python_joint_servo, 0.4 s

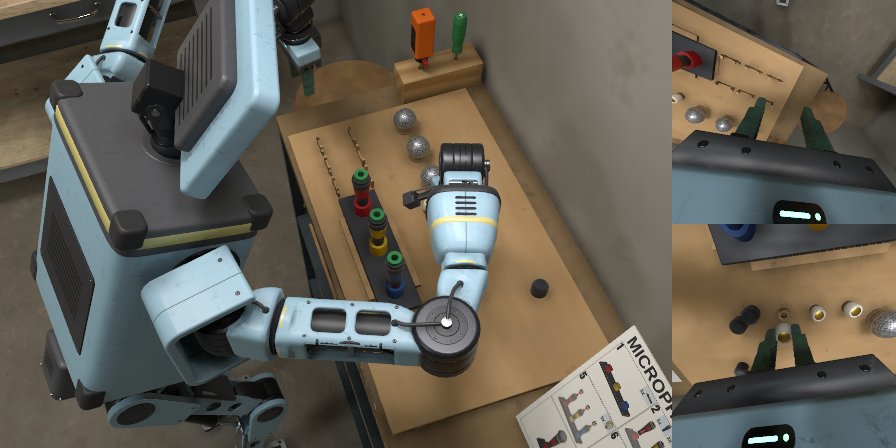R joints 117 42 -87 100 91 -93 63, 520 -210 102, 0 -1 -100, 9 100 -1, 21. L joints 149 46 -105 118 -67 88 -113, 421 198 208, 0 0 -100, 1 100 0, 50. Torso joints 406. Base. Camera 23 -818 1291, 22 52 -83, 88 -48 -6
right.servo_j([2.050, 0.732, -1.523, 1.737, 1.590, -1.632, 1.098])
right.gripper.move(0.021)
left.servo_j([2.604, 0.808, -1.837, 2.053, -1.161, 1.535, -1.970])
left.gripper.move(0.050)
torso.move(0.406)
base.move(0.000, 0.000, 0.000)

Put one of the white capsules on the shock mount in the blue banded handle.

right.servo_j([2.067, 0.763, -1.506, 1.801, 1.611, -1.655, 1.133])
right.gripper.move(0.001)
left.servo_j([2.606, 0.808, -1.836, 2.055, -1.161, 1.536, -1.968])
